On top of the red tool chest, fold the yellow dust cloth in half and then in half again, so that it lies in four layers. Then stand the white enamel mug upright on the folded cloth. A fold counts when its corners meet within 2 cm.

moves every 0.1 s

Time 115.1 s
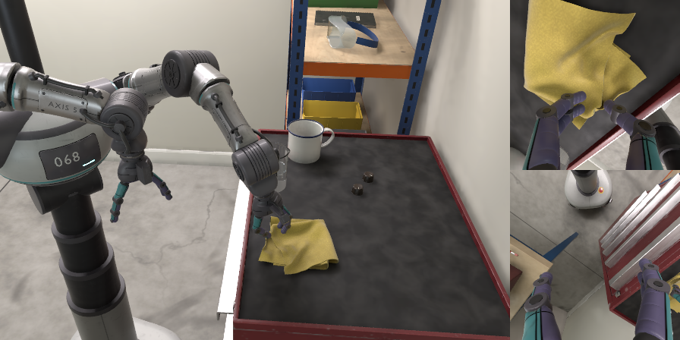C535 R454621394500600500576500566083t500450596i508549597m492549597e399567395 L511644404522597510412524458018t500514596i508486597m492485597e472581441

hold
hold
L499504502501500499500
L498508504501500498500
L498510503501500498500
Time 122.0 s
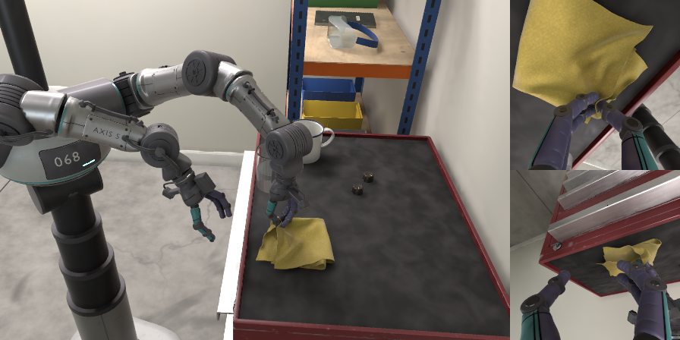C535 R487631394553584487533494594046t500469596i508526597m492526597e411578398 L515642409496600498410495457000t500506597i508498598m492498597e480585449

R518512501496493492500t500503500i500495500m500495500
R518512502496493492500t500503500i500495500m500495500e509518497
R519511502496493493500t500503500i500495500m500495500e509521495
R519511501496494493500t500504500i500495500m500495500e509522497
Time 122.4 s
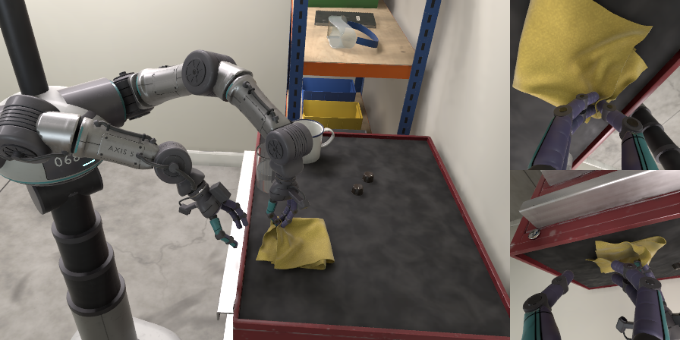C535 R496636394563577488522497597037t500473596i508521597m492521597e415586397 L515642409496600498410495457000t500506597i508498598m492498597e480585449

R518512501496494493500t500505500i500494500m500494500e509523498
R516513501497494494500t500505500i500494500m500494500e508524499
R515513500498496495500t500505500i500494500m500494500e507529497
R513514500498497497500t500506500i500494500m500494500e507534497
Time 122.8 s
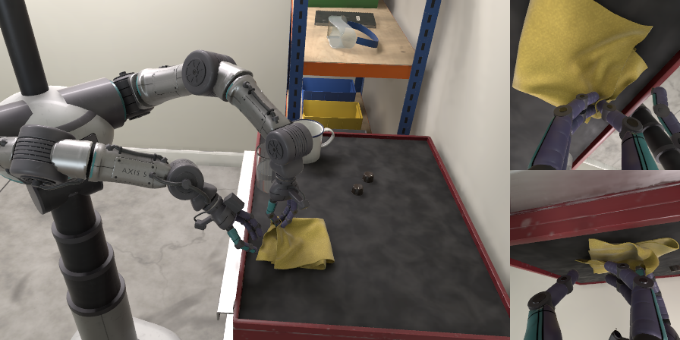C535 R503642395570571490515500599024t500479596i508514597m492514597e418597396 L515642409496600498410495457000t500506597i508498598m492498597e480585449

R511514500t500506500i500494500m500494500e506537501
R508510503500499499500t500506500i500494500m500494500e504535502 Le500500499
R504507498500500500500t500506500i500494500m500494500e501530502 Le500500498
R501504494500501500500t500506500i500494500m500494500e499517501
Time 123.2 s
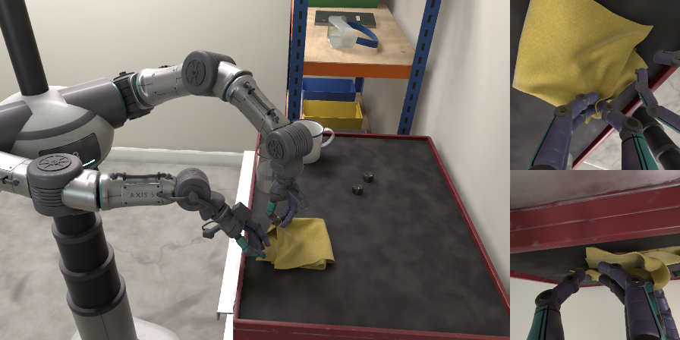C535 R506646394570571490514500599010t500486597i508507597m492507597e420612396 L515642409496600498410495457000t500506597i508498598m492498597e480585449

Rt500506499i500494499m500494499e501506501
Rt500506499i500495499m500495499
Rt500506500
R499499500t500505500i500498500m500498500
